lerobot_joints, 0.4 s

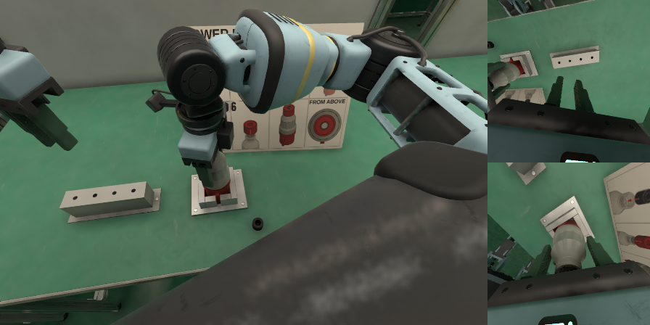R joints 111 30 -79 116 90 -100 -146, 419 -94 112, 0 0 -100, 79 -62 0, 67. L joints 131 28 -84 96 104 -101 28, 490 110 230, 0 0 -100, 67 74 0, 22. Torso joints 409. Camera 177 -35 455, 52 -28 -81, -48 -88 0
{"right_j1.pos": 111.0, "right_j2.pos": 29.9, "right_j3.pos": -78.6, "right_j4.pos": 115.8, "right_j5.pos": 89.7, "right_j6.pos": -100.1, "right_j7.pos": -146.5, "right_grip.pos": 61, "left_j1.pos": 130.7, "left_j2.pos": 28.1, "left_j3.pos": -83.6, "left_j4.pos": 96.1, "left_j5.pos": 104.1, "left_j6.pos": -101.3, "left_j7.pos": 28.3, "left_grip.pos": 20, "t1.pos": 408.8}

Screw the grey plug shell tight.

{"right_j1.pos": 111.0, "right_j2.pos": 29.9, "right_j3.pos": -78.6, "right_j4.pos": 115.9, "right_j5.pos": 89.7, "right_j6.pos": -100.1, "right_j7.pos": -146.5, "right_grip.pos": 58, "left_j1.pos": 130.7, "left_j2.pos": 28.1, "left_j3.pos": -83.6, "left_j4.pos": 96.1, "left_j5.pos": 104.1, "left_j6.pos": -101.3, "left_j7.pos": 28.3, "left_grip.pos": 20, "t1.pos": 408.8}
